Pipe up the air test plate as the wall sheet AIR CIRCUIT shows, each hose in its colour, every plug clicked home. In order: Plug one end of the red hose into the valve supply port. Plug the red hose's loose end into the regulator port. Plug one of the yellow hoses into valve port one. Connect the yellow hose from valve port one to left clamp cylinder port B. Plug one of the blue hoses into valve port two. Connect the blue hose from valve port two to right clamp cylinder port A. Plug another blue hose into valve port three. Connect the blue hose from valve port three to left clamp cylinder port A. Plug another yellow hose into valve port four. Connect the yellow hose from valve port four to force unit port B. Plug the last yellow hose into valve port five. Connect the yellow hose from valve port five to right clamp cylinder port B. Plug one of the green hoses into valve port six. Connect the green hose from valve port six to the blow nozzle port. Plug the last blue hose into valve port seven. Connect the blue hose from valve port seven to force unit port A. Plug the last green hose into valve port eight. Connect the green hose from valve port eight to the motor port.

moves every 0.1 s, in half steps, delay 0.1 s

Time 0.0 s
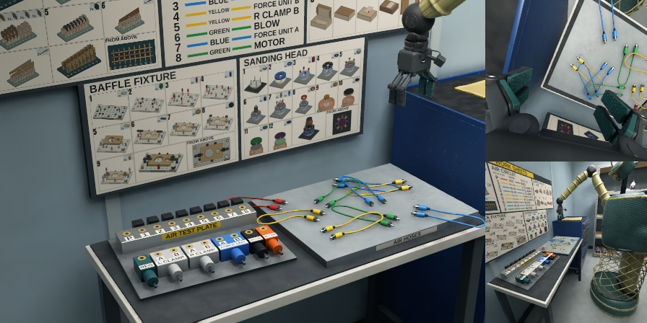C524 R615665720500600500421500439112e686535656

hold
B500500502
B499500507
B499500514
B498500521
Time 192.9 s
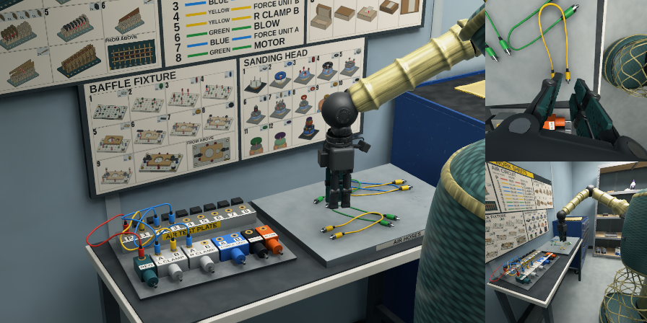C524 R555701639500600500521500402024e663589638

R524516508497466508500
R521522507497468506500
R518526507499474504500e531534509
R511528503499482504500
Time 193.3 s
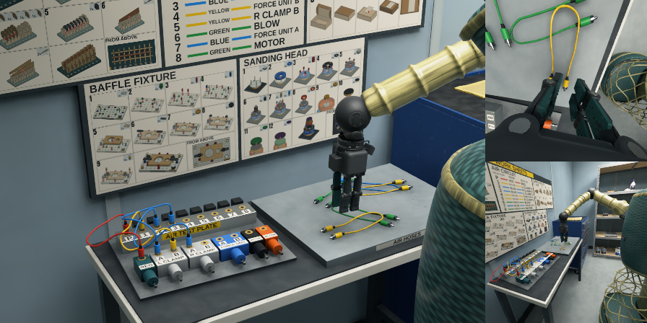C524 R560706641495600497544500410024e671596640

R507524502500488503500
R503514500
hold
hold
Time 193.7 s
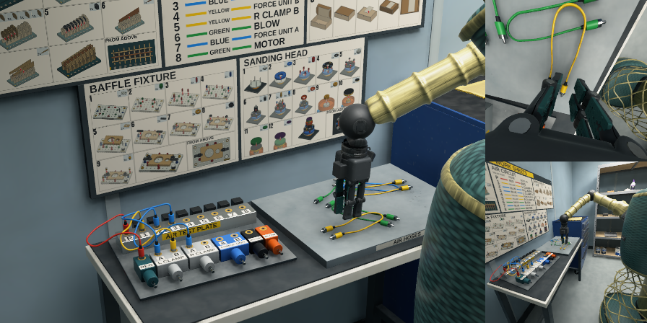C524 R561709641494600497548500413024e672598641

hold
R499504499
R499510499
hold
hold
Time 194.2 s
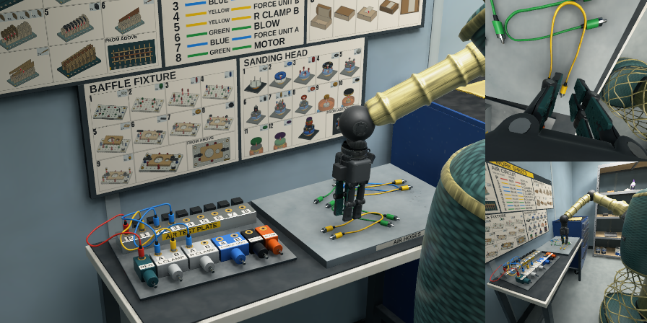C524 R561711641494600497548500412025e671599641

hold
R497510497
R496522496
R496534496
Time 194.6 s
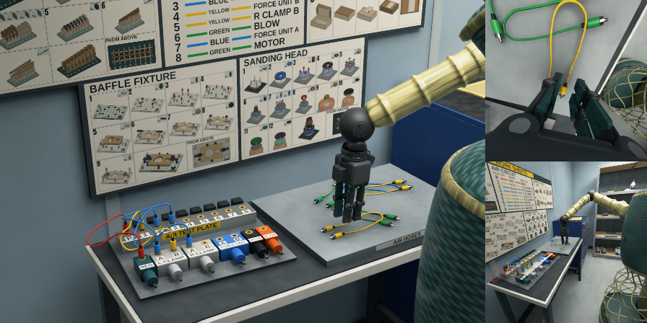C524 R561713641494600497548500413025e670599641

R497542494e486520511
R499544496
R499538499
R499526499499502501500
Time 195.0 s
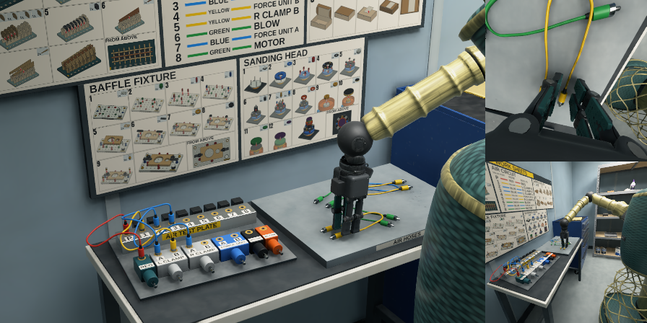C524 R560722640494600497548500412025e666603643

R497512497
R499504499500500500500
hold
hold
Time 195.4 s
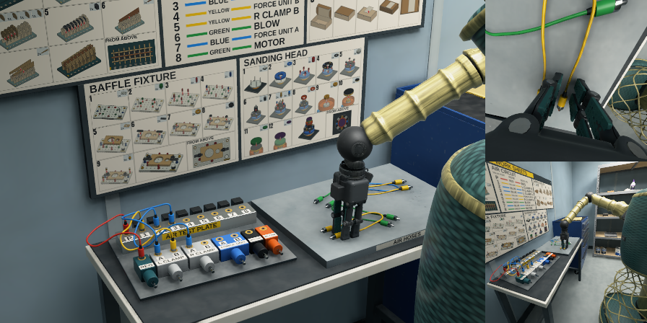C524 R560723640494600497548500412024e666603644

R499504499499500501490
R499504499499500501490
R499504499500500500490
R500504497500500500486
